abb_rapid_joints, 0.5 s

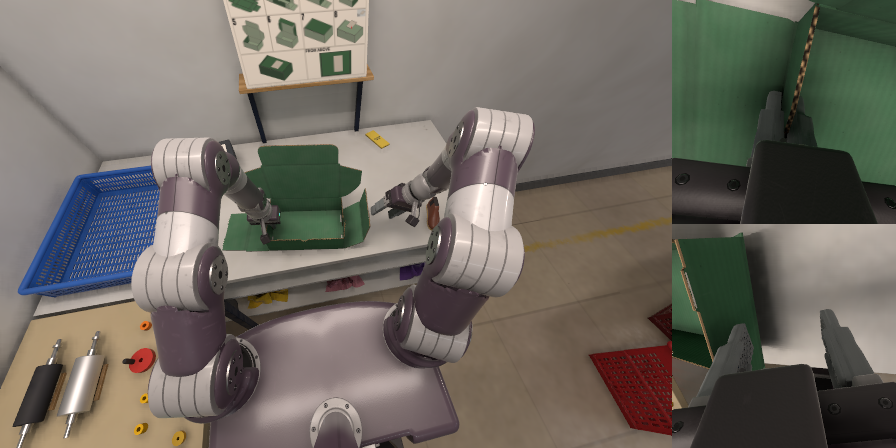R joints 27 21 36 96 52 39 -66, 438 -259 99, 24 43 -87, -6 -89 -46, 62. L joints -9 46 11 102 -3 5 3, 513 116 26, 27 -4 -96, -15 -99 0, 7. Torso joints 692. Base. Head -11 57. Camera 11 -15 754, 53 -11 -84, -20 -98 0
T_ROB_R: MoveAbsJ [27.2,21.3,36.1,95.7,52.3,38.7,-65.8], vmax, fine, tool0;
T_ROB_R: g_MoveTo 62.0;
T_ROB_L: MoveAbsJ [-9.2,46.1,11.1,101.8,-2.6,5.1,2.9], vmax, fine, tool0;
T_ROB_L: g_MoveTo 6.6;
Set_torso [692.2];
Set_base [0.0,0.0,0.0];
Set_head [-11.4,57.2];

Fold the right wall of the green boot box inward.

T_ROB_R: MoveAbsJ [23.0,22.6,35.1,97.9,59.4,38.7,-68.9], vmax, fine, tool0;
T_ROB_L: MoveAbsJ [-9.1,45.5,12.8,100.3,-4.4,5.9,4.7], vmax, fine, tool0;
T_ROB_L: g_MoveTo 0.0;
